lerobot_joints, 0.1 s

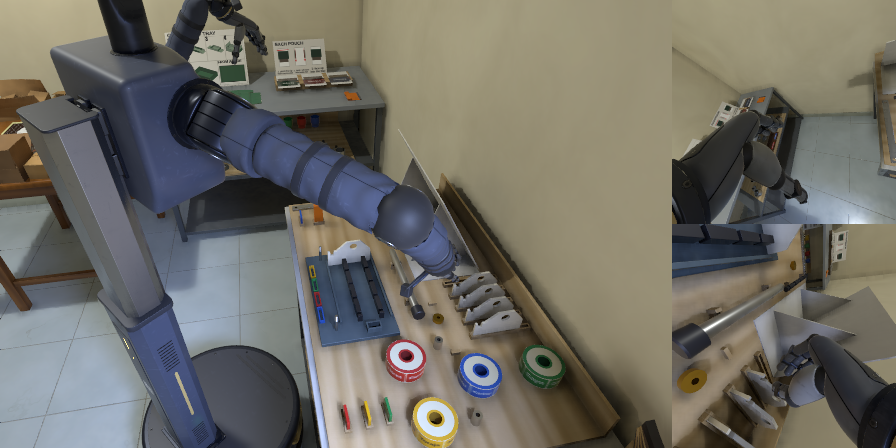R joints 45 78 -95 86 -124 -9 144, 476 -503 105, 53 -38 -76, 50 86 -8, 17, tips 15 31 124, 21 63 125, 4 63 125, -13 63 122, -28 65 109. L joints 52 39 -13 115 46 -115 28, 528 295 481, 0 0 -100, -100 0 0, 96, tips 15 12 123, 21 -106 124, 4 -106 125, -13 -107 122, -28 -104 102. Torso joints 850. Base. Camera -305 -808 891, 58 53 -62, 67 -75 -1
{"right_j1.pos": 45.1, "right_j2.pos": 78.2, "right_j3.pos": -94.9, "right_j4.pos": 85.6, "right_j5.pos": -124.1, "right_j6.pos": -9.1, "right_j7.pos": 143.9, "right_grip.pos": 18, "right_thumb_x.pos": 15.3, "right_thumb_y.pos": 30.8, "right_thumb_z.pos": 124.3, "right_index_x.pos": 21.0, "right_index_y.pos": 63.0, "right_index_z.pos": 125.5, "right_middle_x.pos": 4.0, "right_middle_y.pos": 62.8, "right_middle_z.pos": 125.1, "right_ring_x.pos": -12.8, "right_ring_y.pos": 63.0, "right_ring_z.pos": 121.5, "right_little_x.pos": -27.8, "right_little_y.pos": 64.7, "right_little_z.pos": 109.4, "left_j1.pos": 51.7, "left_j2.pos": 39.4, "left_j3.pos": -12.8, "left_j4.pos": 114.9, "left_j5.pos": 46.1, "left_j6.pos": -114.6, "left_j7.pos": 27.7, "left_grip.pos": 100, "left_thumb_x.pos": 15.0, "left_thumb_y.pos": 12.0, "left_thumb_z.pos": 123.1, "left_index_x.pos": 21.1, "left_index_y.pos": -105.7, "left_index_z.pos": 124.2, "left_middle_x.pos": 4.0, "left_middle_y.pos": -106.2, "left_middle_z.pos": 125.3, "left_ring_x.pos": -12.6, "left_ring_y.pos": -106.9, "left_ring_z.pos": 121.5, "left_little_x.pos": -28.2, "left_little_y.pos": -104.4, "left_little_z.pos": 102.2, "t1.pos": 850.5, "forward.pos": 0.0, "left.pos": 0.0, "turn_left.pos": 0.0}

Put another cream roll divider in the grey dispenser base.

{"right_j1.pos": 47.1, "right_j2.pos": 76.6, "right_j3.pos": -97.5, "right_j4.pos": 82.9, "right_j5.pos": -126.6, "right_j6.pos": -10.2, "right_j7.pos": 147.1, "right_grip.pos": 18, "right_thumb_x.pos": 15.3, "right_thumb_y.pos": 30.9, "right_thumb_z.pos": 124.3, "right_index_x.pos": 20.7, "right_index_y.pos": 63.6, "right_index_z.pos": 125.3, "right_middle_x.pos": 4.0, "right_middle_y.pos": 62.8, "right_middle_z.pos": 125.0, "right_ring_x.pos": -12.7, "right_ring_y.pos": 62.2, "right_ring_z.pos": 121.5, "right_little_x.pos": -27.9, "right_little_y.pos": 64.9, "right_little_z.pos": 109.4, "left_j1.pos": 51.7, "left_j2.pos": 39.4, "left_j3.pos": -12.8, "left_j4.pos": 114.8, "left_j5.pos": 46.0, "left_j6.pos": -114.6, "left_j7.pos": 27.7, "left_grip.pos": 100, "left_thumb_x.pos": 15.0, "left_thumb_y.pos": 12.0, "left_thumb_z.pos": 123.1, "left_index_x.pos": 21.1, "left_index_y.pos": -105.7, "left_index_z.pos": 124.2, "left_middle_x.pos": 4.0, "left_middle_y.pos": -106.2, "left_middle_z.pos": 125.3, "left_ring_x.pos": -12.6, "left_ring_y.pos": -106.9, "left_ring_z.pos": 121.5, "left_little_x.pos": -28.2, "left_little_y.pos": -104.4, "left_little_z.pos": 102.2, "t1.pos": 850.5, "forward.pos": -0.3, "left.pos": 0.0, "turn_left.pos": 0.0}
